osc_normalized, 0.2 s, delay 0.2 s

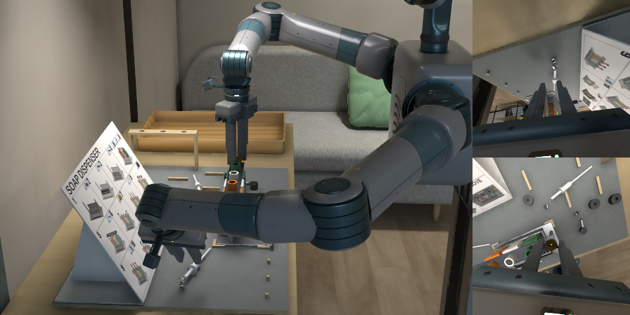R 522 -113 990, 0 0 -100, -52 -85 0, 36. L 598 309 927, -11 -64 -76, 99 -16 0, 27. Base. Camera 406 1586 1661, 6 -93 -37, -100 -7 -1

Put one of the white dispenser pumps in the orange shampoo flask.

[-0.003, 0.001, -0.004, 0.002, 0.000, 0.654, 0.43, 0.000, 0.000, 0.000, 0.000, 0.000, 0.000, 0.58, 0.000, 0.000, 0.000]
